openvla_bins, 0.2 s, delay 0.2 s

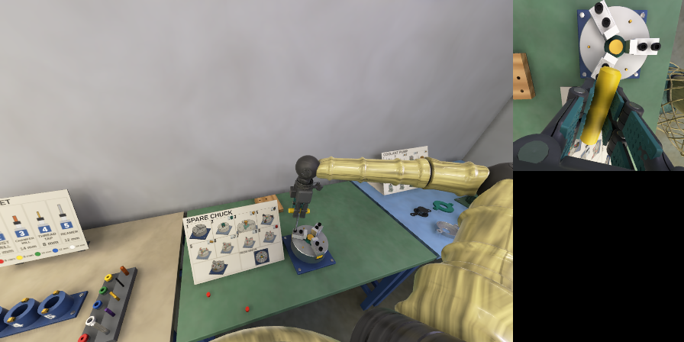R 184 177 751, 0 83 56, -3 56 -83, 20. Base. Camera 835, 0 -82 -57

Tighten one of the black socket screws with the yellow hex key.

128 129 128 128 64 85 0 128 128 128
